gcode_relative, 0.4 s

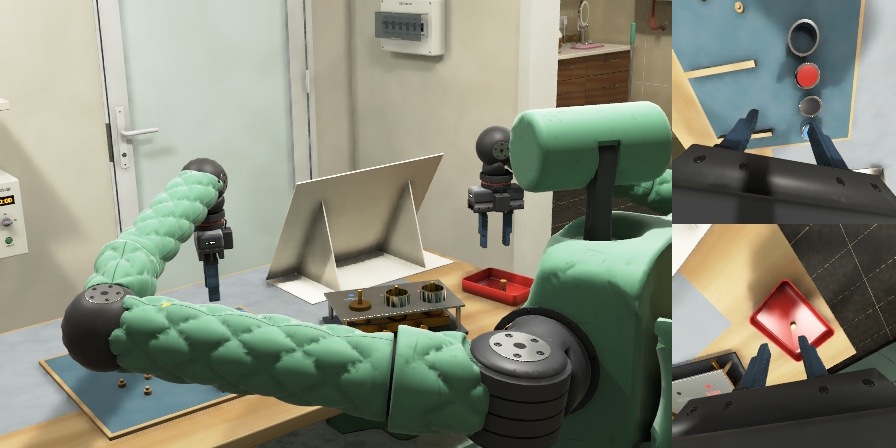R 450 -520 121, 0 0 -100, -71 -71 0, 40. L 785 19 129, -1 0 -100, 73 -68 -1, 69. Camera -335 1214 737, 55 -79 -29, -83 -56 -3

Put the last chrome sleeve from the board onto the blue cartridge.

T2 G91 G1 X48.8 Y47.3 Z-15.7
